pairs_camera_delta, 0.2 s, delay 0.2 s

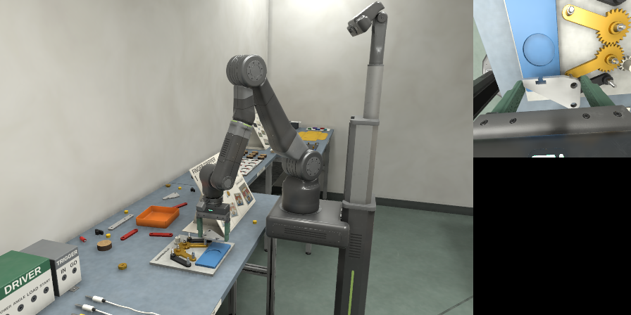R -83 280 1286, 0 97 24, -95 -8 31, 90. Base. Camera 644, 0 -97 -24

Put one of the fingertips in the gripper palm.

position x=+0 y=+21 z=+5 rotation rx=+0.1 ry=-0.5 rz=-0.2 grip=-10 | base forward=+0 left=+0 turn_left=+0.0
